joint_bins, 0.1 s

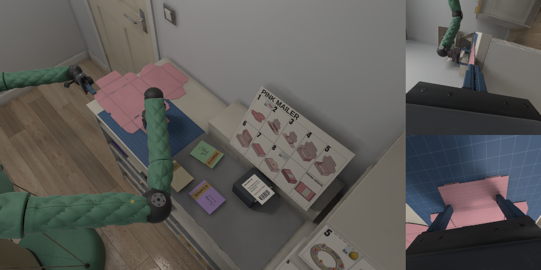R joints 67 34 -76 93 77 -83 -38, 811 -77 16, -1 17 -99, -100 -8 0, 100. L joints 21 54 -37 92 149 -67 -9, 693 297 1, 0 -100 0, 0 0 -100, 2. Torso joints 734. Base. Camera 365 -914 1253, 38 41 -83, 74 -68 0

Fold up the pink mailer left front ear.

128 128 128 128 128 128 128 232 128 128 128 128 128 128 128 1 128 128 128 128
